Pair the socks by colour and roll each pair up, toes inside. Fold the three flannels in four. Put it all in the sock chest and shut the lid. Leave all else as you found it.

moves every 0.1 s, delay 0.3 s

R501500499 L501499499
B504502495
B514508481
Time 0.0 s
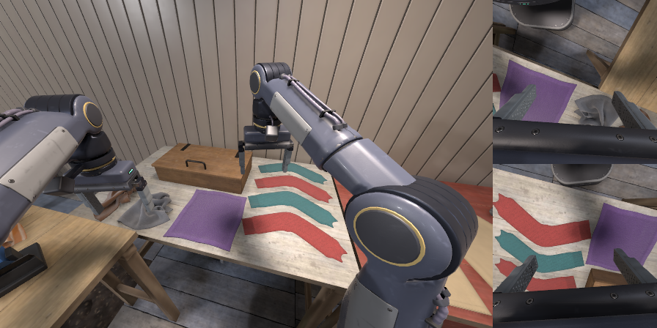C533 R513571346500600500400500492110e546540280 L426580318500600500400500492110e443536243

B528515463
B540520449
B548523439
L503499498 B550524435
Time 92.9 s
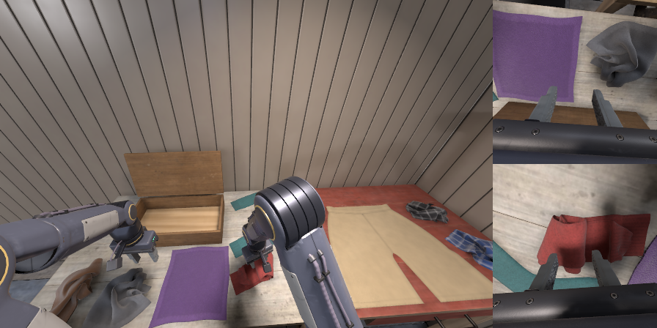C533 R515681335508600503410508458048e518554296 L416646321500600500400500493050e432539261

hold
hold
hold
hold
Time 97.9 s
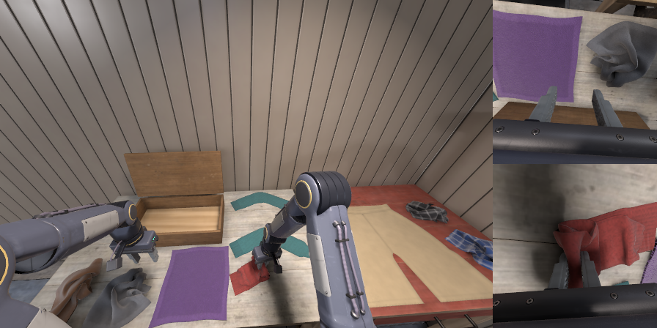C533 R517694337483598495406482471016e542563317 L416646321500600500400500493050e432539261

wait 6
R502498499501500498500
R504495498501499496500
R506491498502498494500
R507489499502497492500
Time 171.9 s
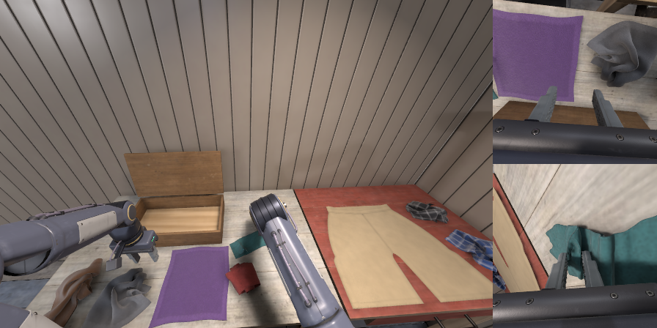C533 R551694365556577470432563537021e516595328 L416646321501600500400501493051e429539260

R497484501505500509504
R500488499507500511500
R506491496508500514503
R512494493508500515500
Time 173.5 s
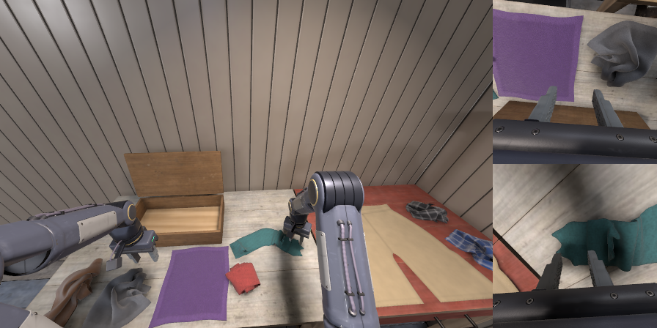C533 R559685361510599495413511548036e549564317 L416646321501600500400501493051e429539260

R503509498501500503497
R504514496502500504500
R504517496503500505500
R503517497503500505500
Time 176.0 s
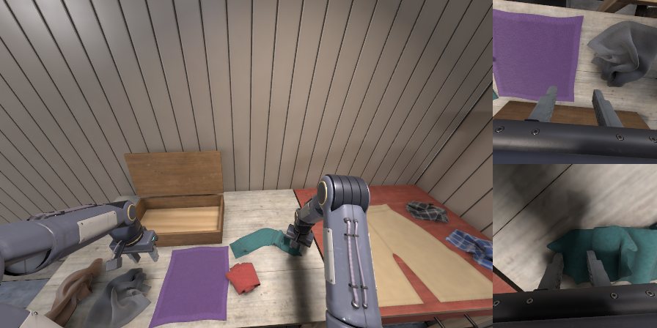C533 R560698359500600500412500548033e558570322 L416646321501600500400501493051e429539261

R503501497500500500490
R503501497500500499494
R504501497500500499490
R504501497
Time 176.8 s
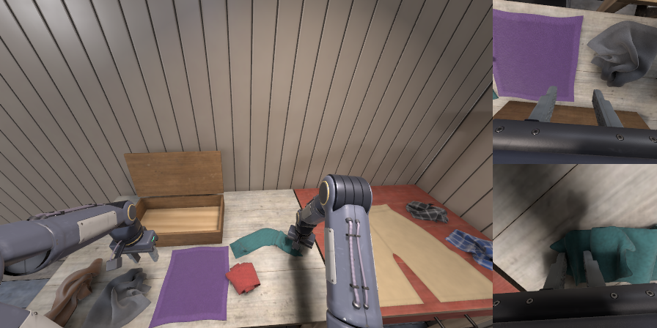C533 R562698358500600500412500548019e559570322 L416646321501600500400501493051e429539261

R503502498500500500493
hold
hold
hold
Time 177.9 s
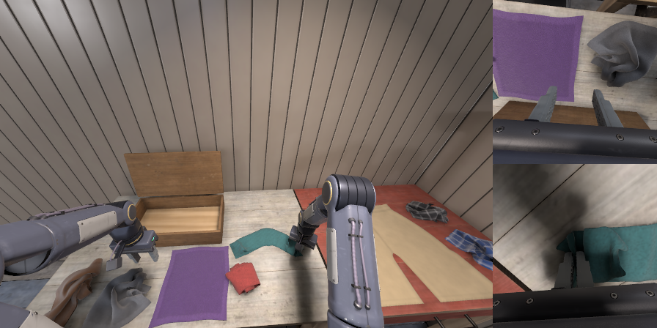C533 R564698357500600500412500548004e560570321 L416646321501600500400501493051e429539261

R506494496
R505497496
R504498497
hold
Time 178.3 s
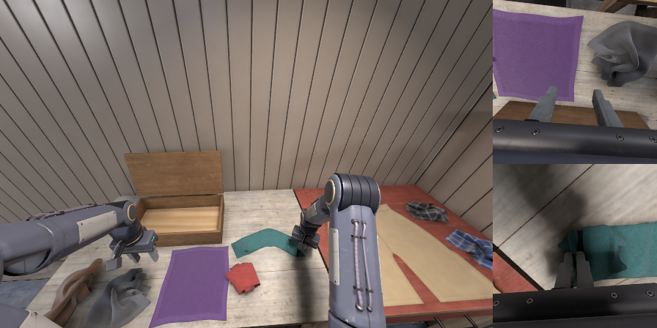C533 R566695356501600499412501548004e561568319 L416646321501600500400501493051e429539260

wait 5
R499499499
hold
R500499499
hold
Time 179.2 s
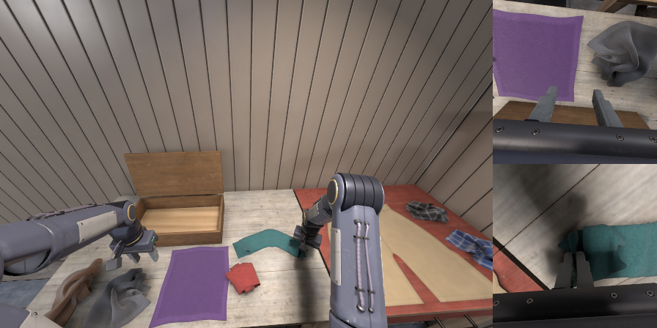C533 R567695355501600499412501548004e562567319 L416646321501600500400501493051e429539260

hold
R500497500499500498500
R499495500497500495500
R497493501495500491500
R496493502494500488500
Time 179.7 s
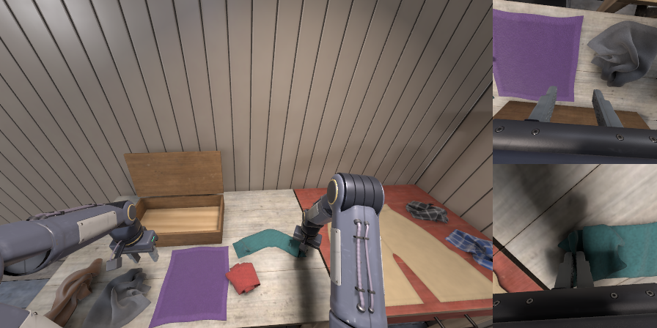C533 R567694355501600499412501548004e562567318 L416646321501600500400501493051e429539260

R495495502493500486500
R495497502493500487500
R494498503493500487500
R493499503493500486500
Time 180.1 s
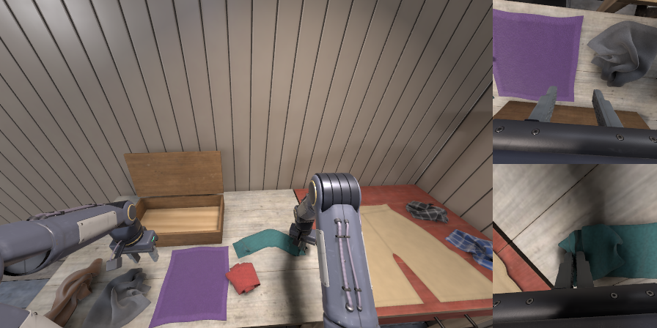C533 R566692356515599492414517547004e551567320 L416646321501600500400501493051e429539260

R493500503493500486500
R493501503493500487500
R495502503494500489500
R495503502494499490500
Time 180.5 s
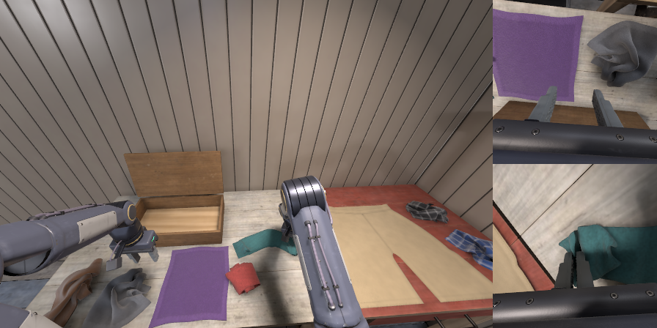C533 R563691358534592481419539544004e535573323 L416646321501600500400501493051e429539260

R496503501496500492500
R497503501497500494500
hold
hold
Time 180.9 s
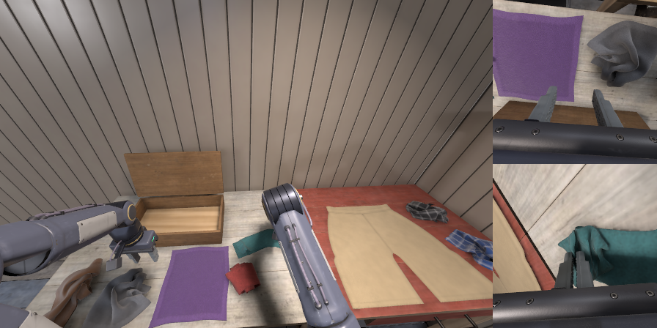C533 R561693359549583473427555540004e524582325 L416646321501600500400501493051e429539260

hold
hold
hold
hold
R500498499500500500516
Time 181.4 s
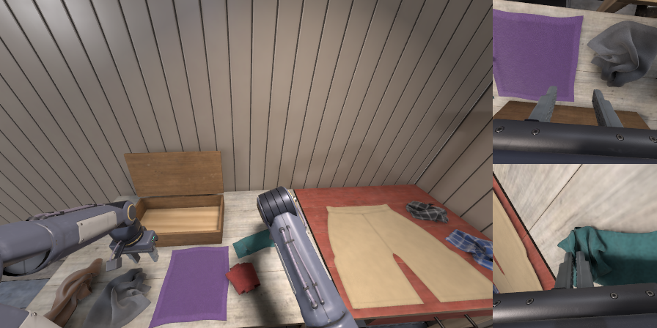C533 R560693359552581472429559539004e521586326 L416646321501600500400501493051e429539260

R500497499500500501500
R499497500502500503500
R498498501503500506500
R495499502505500510500
R494501503507500513500
R493501503508500515500
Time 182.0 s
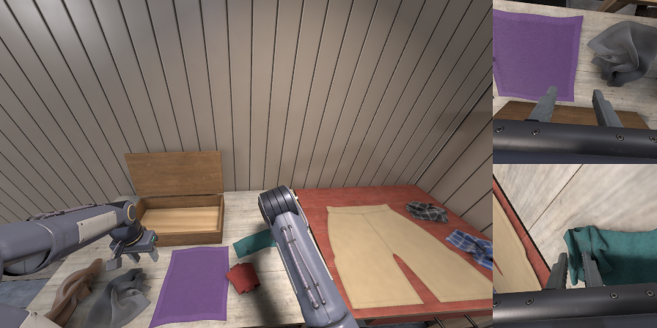C533 R560692360549583473427556540020e522584326 L416646321501600500400501493051e429539260

R493501503509500515500
R492501504509500515500
R491501504508500515500
R489499506507500514500
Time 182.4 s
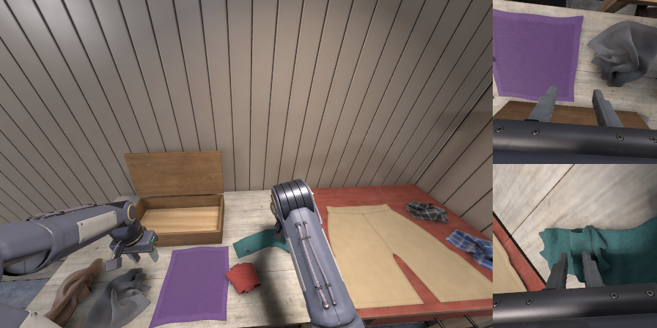C533 R557693361532593482418537544020e529577324 L416646321501600500400501493051e429539260

R487497507507500513507
R490492505506500511500
R495486502505500509514
R501484499504500507500
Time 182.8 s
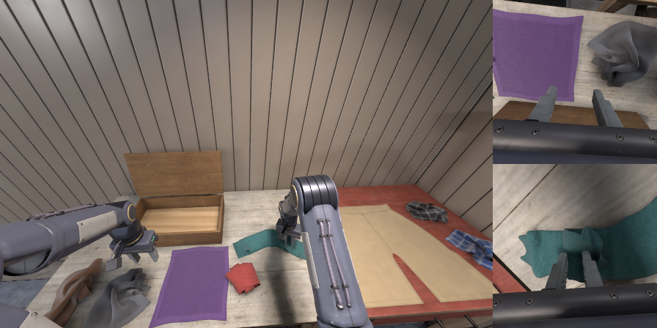C533 R552693364512599493413514547020e541571323 L416646321501600500400501493051e429539260

R505486497504500507513
R510490494503500506500
R513494492502500504500
R512496492501500502500
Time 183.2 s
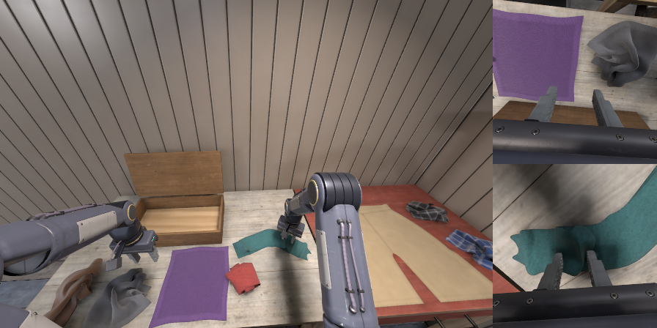C533 R551688365500600500412500548039e550566319 L416646321501600500400501493051e429539260

R509498494501500502500
R505499496
R502499498500501500503
R500499499
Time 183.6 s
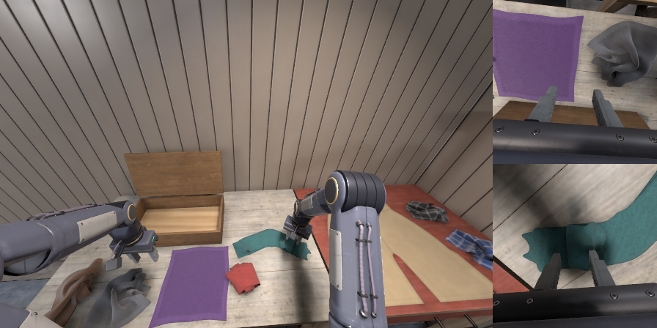C533 R555685362494600503412494548039e558563316 L416646321501600500400501493051e429539260

R500499499500500500500
hold
hold
hold
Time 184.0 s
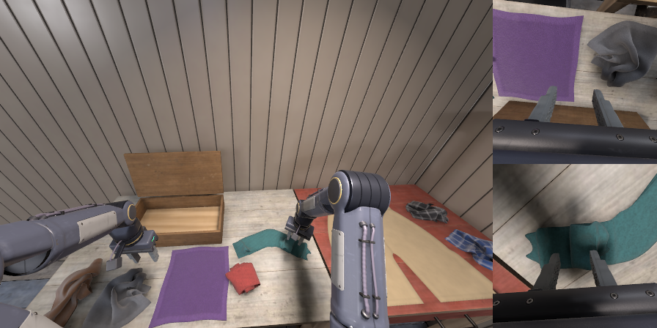C533 R556685361494600503413493548042e560562315 L416646321501600500400501493051e429539260

R504501497
R509503494500500499496
R514506490499500498500
R516509488498500497495
R515511489498500497500
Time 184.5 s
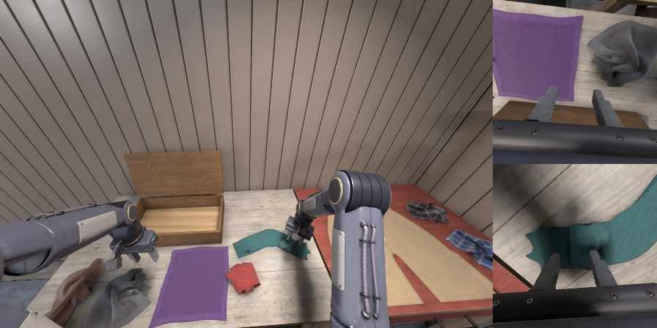C533 R557686361494600503413493548042e560562315 L416646321501600500400501493051e429539260

R513513491499500497500
R509514493499500497500
R506515495
R503513497
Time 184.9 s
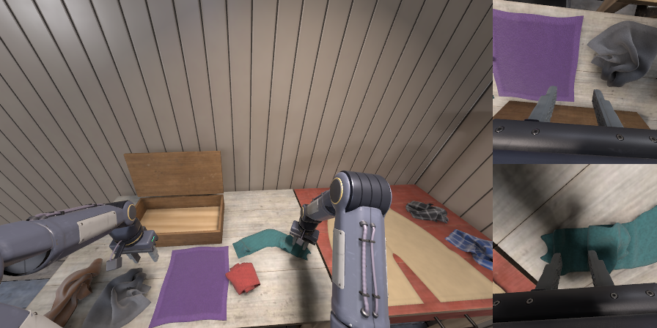C533 R563689357497600501412497548037e561564316 L416646321501600500400501493051e429539260

R501509498
R499506499
R499504500
hold
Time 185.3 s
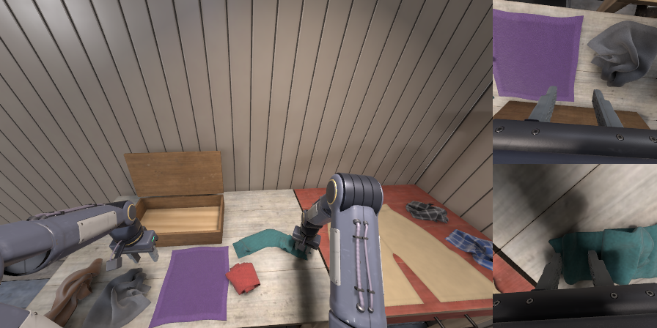C533 R566696355500600500412500548037e561567319 L416646321501600500400501493051e429539260

hold
hold
hold
R500500499
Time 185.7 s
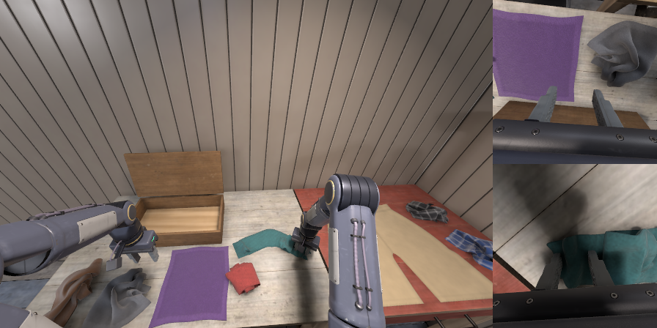C533 R566697355500600500412500548037e561569320 L416646321501600500400501493051e429539260

R500501499
R500502499
R501502499
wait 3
R500502499500500500494
R499501500
R498501501500500500490
R497502501500500500490
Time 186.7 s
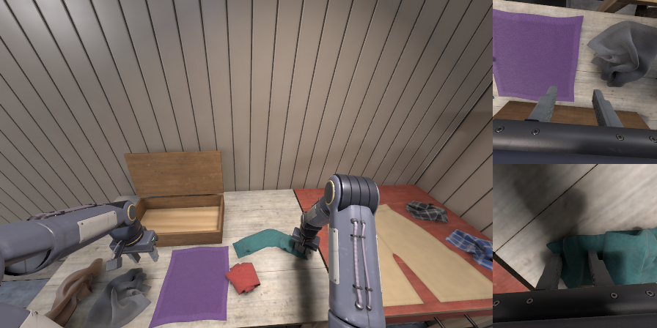C533 R566698355500600500412500548037e561569320 L416646321501600500400501493051e429539261

R496501501500500500492
R496501501
R497502500500500500494
R496502500
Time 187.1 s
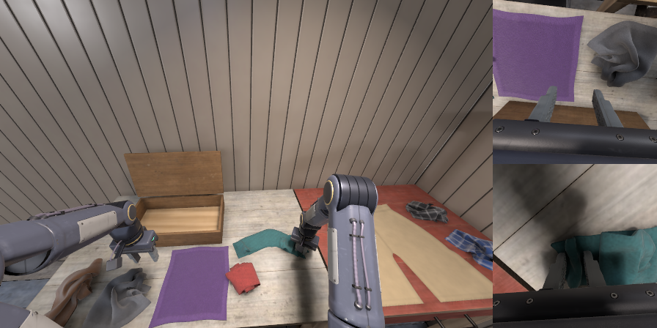C533 R565698356500600500412500548020e561569321 L416646321501600500400501493051e429539261

R496501501500500500493
R495502502500500500493
R496502501
hold
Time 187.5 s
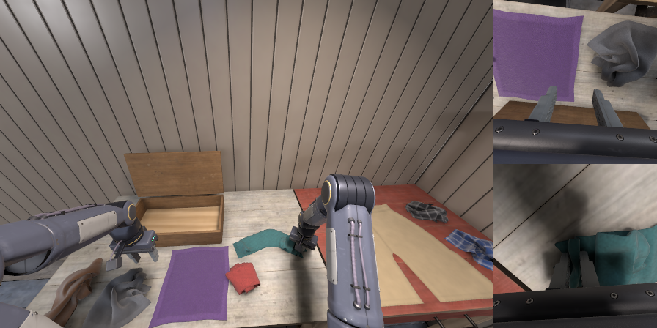C533 R563698357500600500412500548008e560569321 L416646321501600500400501493051e429539261

hold
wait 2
R498498499499500499500
R497493500498500498500
R496488501497499495500
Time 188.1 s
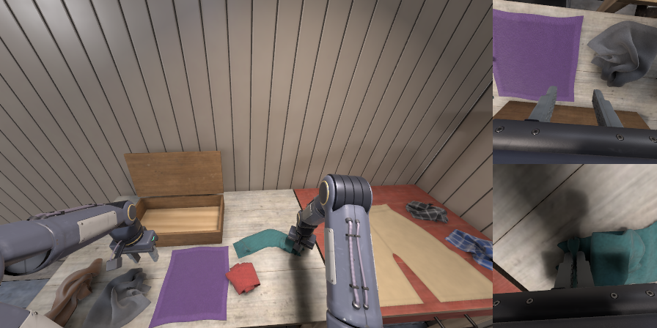C533 R562698358500600500412500548005e558570321 L416646321501600500400501493051e429539261

R495484502496499493500
R492483503495500491500
R491484504494500489500
R490487506493500487500
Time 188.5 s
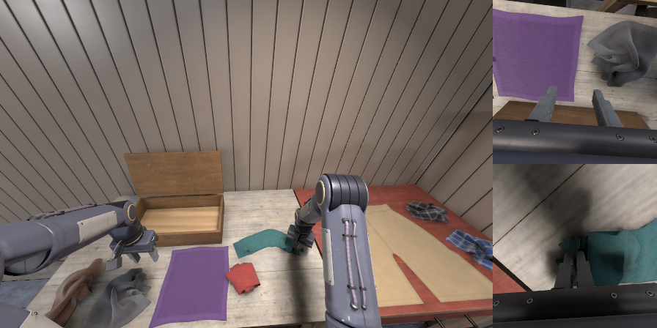C533 R561695358504600498412504548005e554568321 L416646321501600500400501493051e429539260

R490490507493500487500
R488493507493500487500
R488496507493500486500
R487497508492500486500
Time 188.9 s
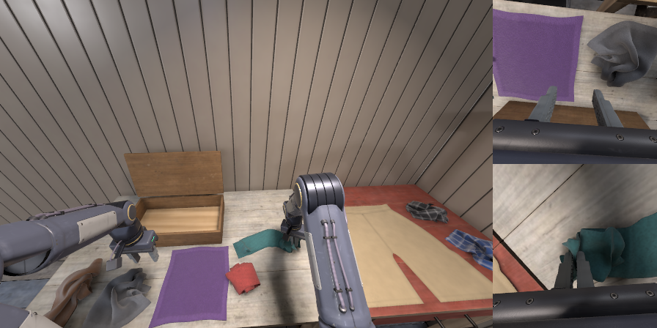C533 R558689360519598489414522546005e540568320 L416646321501600500400501493051e429539260

R486497508492500486500
R486498507493500487500
R487500507494500487500
R489503507494500488500
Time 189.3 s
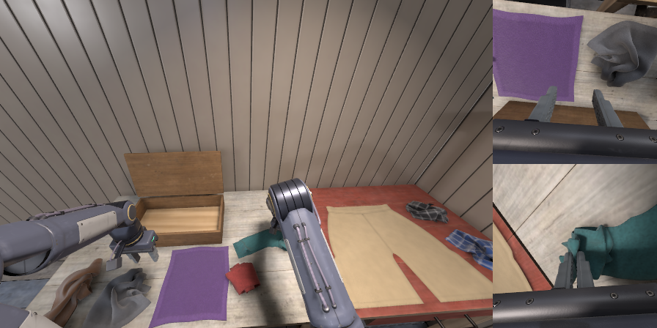C533 R552687363538590479421543543005e526576323 L416646321501600500400501493051e429539260

R488506506494500489500
R489508505494500490500
R491508504495499492500
R494506503497500493500
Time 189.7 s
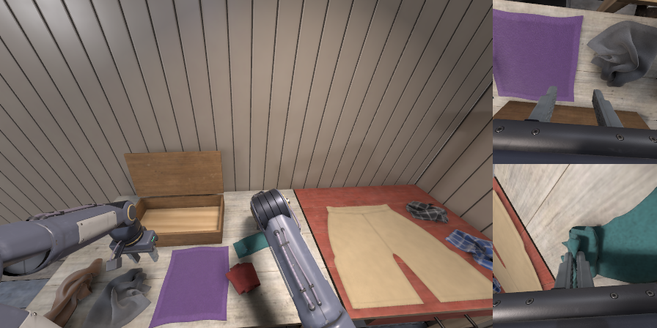C533 R547687367554579470431562538005e516589325 L416646321501600500400501493051e429539260

R496504502498500495500
hold
R500501499
R501500499
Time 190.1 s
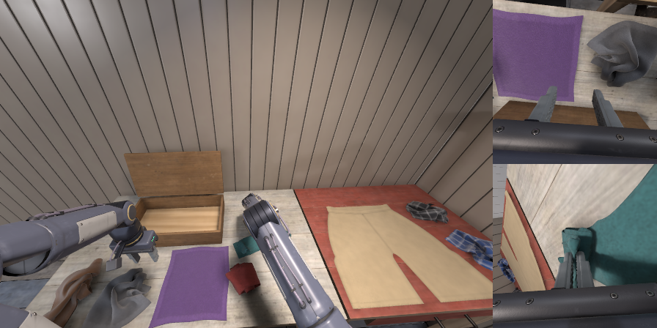C533 R542690369564569465440573533005e511602327 L416646321501600500400501493051e429539260

hold
hold
hold
hold
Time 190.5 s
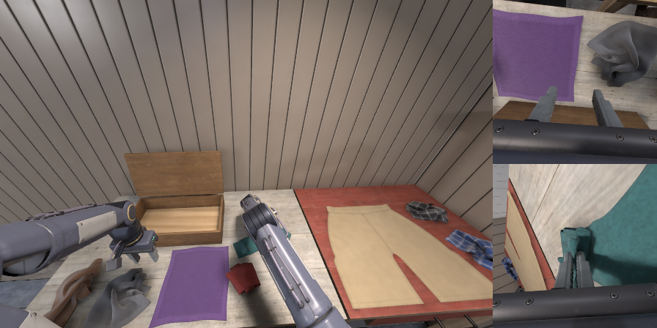C533 R542691369565567464441574532005e511604328 L416646321501600500400501493051e429539260

R502499500
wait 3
R501498499500500500518
R500497499
R499497500502500503500
R497499501504500506517
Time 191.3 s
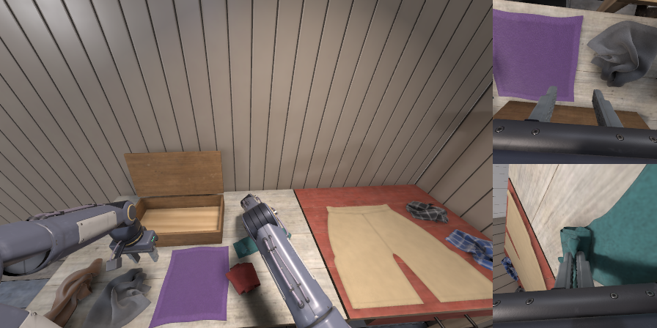C533 R542691370565567464441574532005e511604328 L416646321501600500400501493051e429539260

R496500502506500510500
R494501502507500514500
R494501503508500516500
R494502503509501516500
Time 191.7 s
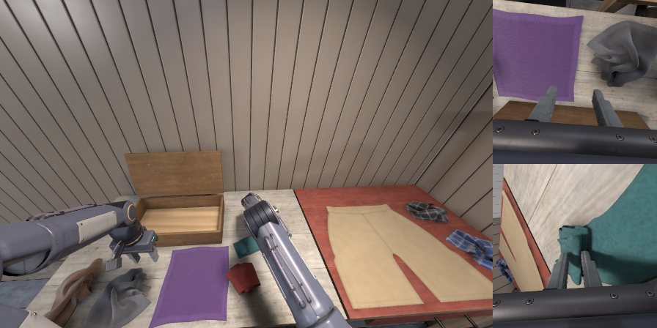C533 R541690370561572467437569534023e512601327 L416646321501600500400501493051e429539260

R495503503509500515500
R494503503509500515500
R493502503508500516500
R492501504508500516500
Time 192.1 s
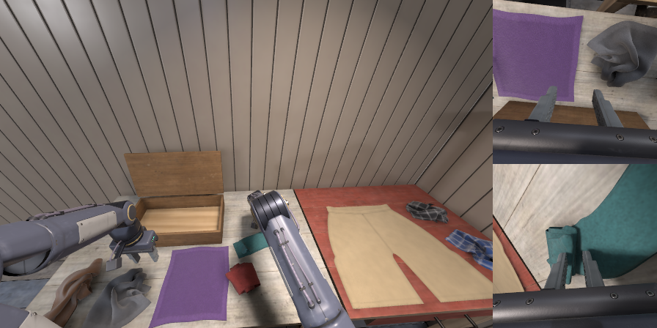C533 R538691372543587476424549542022e517590326 L416646321501600500400501493051e429539260

R491500505509500516500
R490497505508500515508
R495490502507500512500
R502483498506500510514
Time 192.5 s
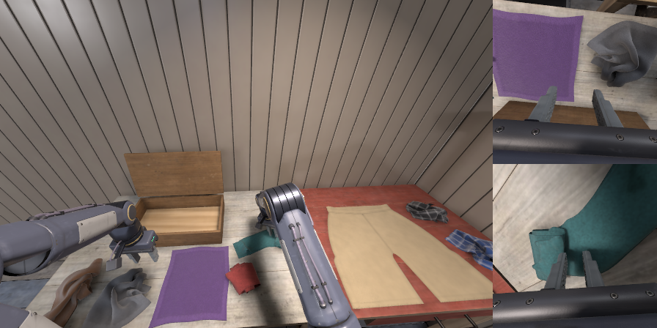C533 R535692373522597488415525546022e525581325 L416646321501600500400501493051e429539260

R507484495505500509500
R511488494504500508519
R515492491503500506500
R518493489503500505503
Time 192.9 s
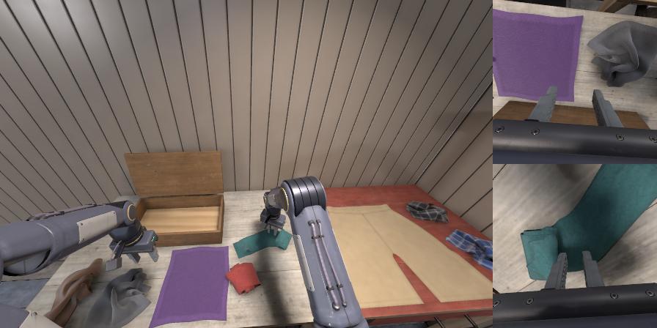C533 R534688374505600498412505548023e535573323 L416646321501600500400501493051e429539260

R519495489503500505500
R519496489502500505500
R516498490501500504500
R512499493501500502500
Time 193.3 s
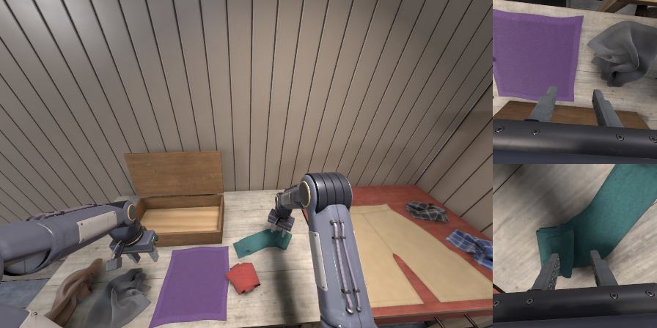C533 R540685371496600503412495548044e545566319 L416646321501600500400501493051e429539260

R506499496501500501500
R502499498500500500503
R500499499500500500500
hold
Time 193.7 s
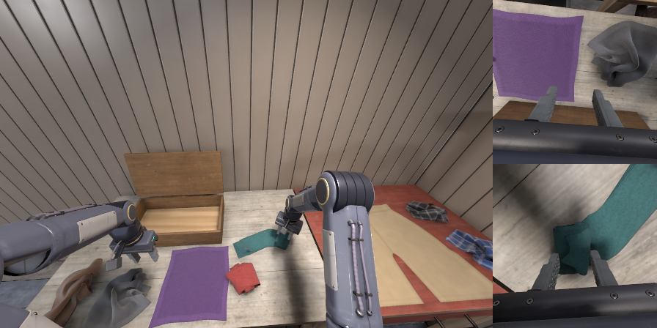C533 R546684367491600505413490548044e554564317 L416646321501600500400501493051e429539260

hold
hold
hold
hold
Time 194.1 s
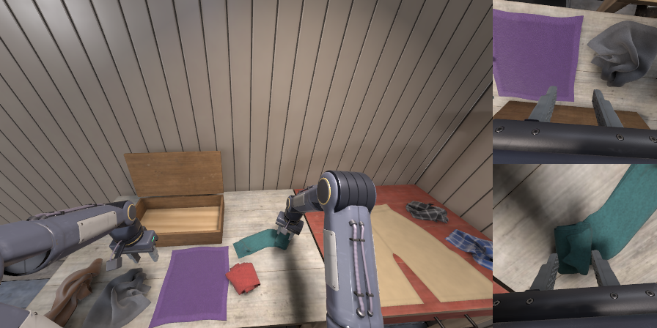C533 R546684367491599505413490548047e554563316 L416646321501600500400501493051e429539260

R503504499501500501500
R506509498501500502497
R508514497501501503500
R508517497502501504500
R506517497502500504500
R503516498502500503500
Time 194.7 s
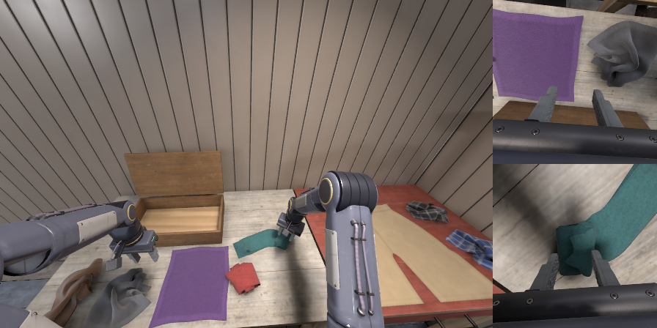C533 R548687367489599506413488548047e556564317 L416646321501600500400501493051e429539260

R500513499
R498510500
R498506501
R499504500
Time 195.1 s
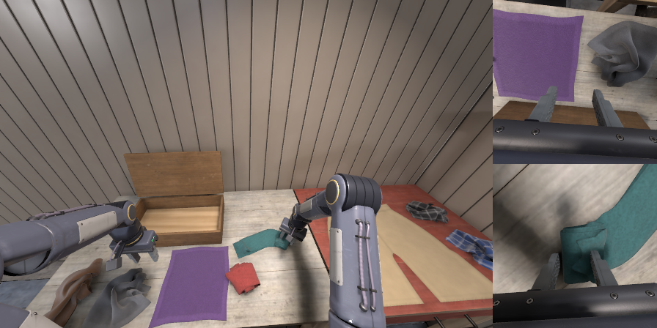C533 R549694367485598508414483548044e562569320 L416646321501600500400501493051e429539260

hold
hold
R499501499
hold
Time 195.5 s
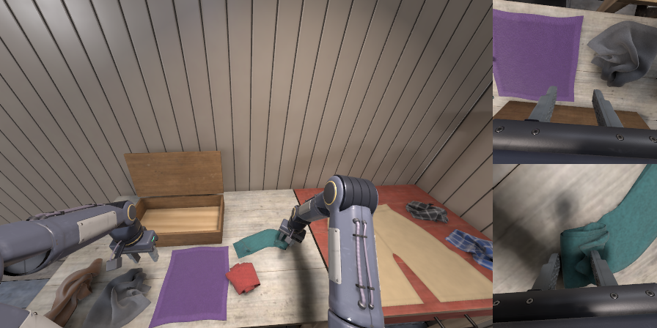C533 R549696367485598509414482548044e562571322 L416646321501600500400501493051e429539260

hold
hold
R500500499
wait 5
R500501499500500500490
R498500500
R496500501500500500480
R495499502
R495499501500500499490
R496500501500500499490
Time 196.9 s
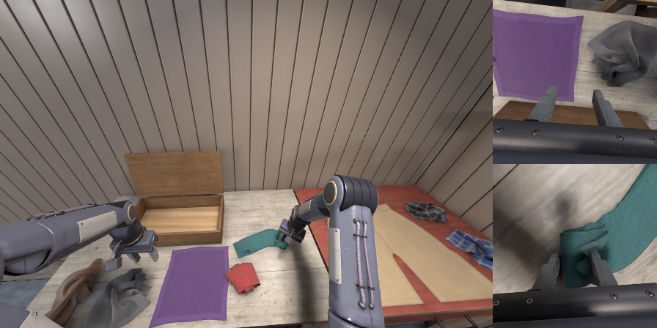C533 R548696367484598509414482548037e562571322 L416646321501600500400501493051e429539261

R496500502499500500490
R496500501499500500492
R497500500500500500493
R498500500500500500495
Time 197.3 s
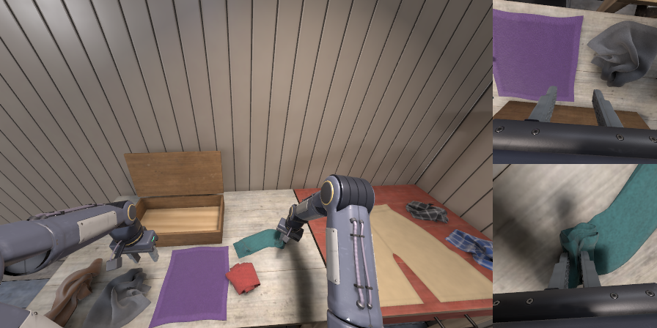C533 R546695368485598509414482548013e560571322 L416646321501600500400501493051e429539261

R499500499500500500495
hold
hold
R499499499498499497500
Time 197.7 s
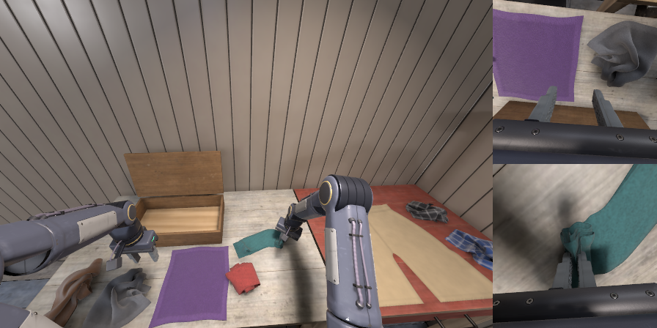C533 R545695369484598509414482548008e559571322 L416646321501600500400501493051e429539261

R499497499497497494500
R497495499495496490500
R496493499494495488500
R495491500493494486500
